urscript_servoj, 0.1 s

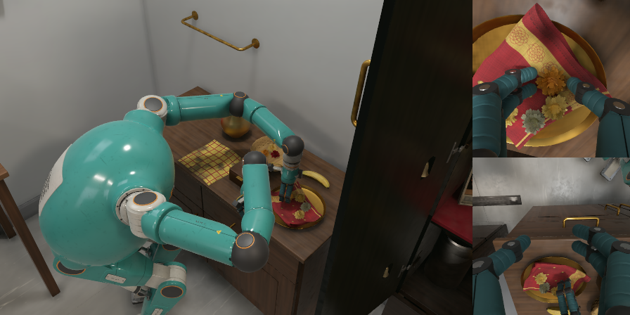R joints 127 73 -73 128 103 -90 -45, 423 -140 137, 0 0 -100, -63 78 0, 52, tips 0 -35 145, 12 34 146, -12 34 147. L joints 114 43 -70 83 -97 91 127, 582 46 28, 0 0 -100, 48 88 0, 37, tips 0 28 146, 12 -25 147, -12 -26 147. Torso joints 220. Base. Camera 270 -1040 1213, 8 74 -67, 99 -12 -1
servoj([2.2176, 1.2679, -1.2796, 2.2342, 1.7964, -1.5642, -0.7775]) # right
rq_move(150) # right
set_thumb([0.000, -0.035, 0.145]) # right
set_index([0.012, 0.034, 0.146]) # right
set_middle([-0.012, 0.034, 0.147]) # right
servoj([1.9921, 0.7459, -1.2233, 1.4531, -1.6874, 1.5817, 2.2115]) # left
rq_move(180) # left
set_thumb([0.000, 0.028, 0.146]) # left
set_index([0.012, -0.025, 0.147]) # left
set_middle([-0.012, -0.026, 0.147]) # left
set_torso([0.220])
set_base([0.000, 0.000, 0.0000])

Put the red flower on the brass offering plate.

set_middle([-0.012, 0.035, 0.146]) # right
rq_move(173) # left
set_thumb([0.000, 0.030, 0.146]) # left
set_index([0.012, -0.028, 0.147]) # left
set_middle([-0.012, -0.028, 0.147]) # left
set_base([0.000, 0.000, 0.0002])
